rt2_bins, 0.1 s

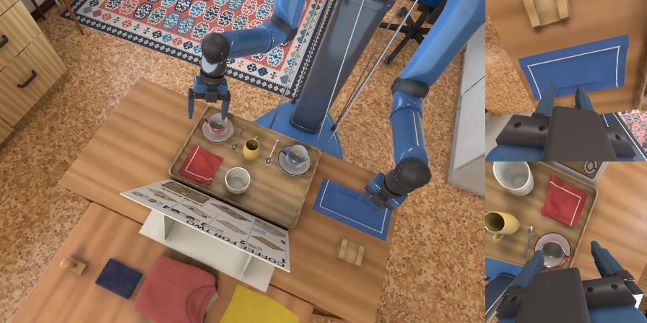R 431 -322 136, 32 1 -95, 49 -86 16, 94. L 464 255 73, 2 0 -100, -39 -92 -1, 40. Base. Camera 891 -58 926, -41 -11 -91, -40 91 7

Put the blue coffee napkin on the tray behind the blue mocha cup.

0 128 112 128 131 128 119 0 129 125 126 128 129 138 147 128 128 128
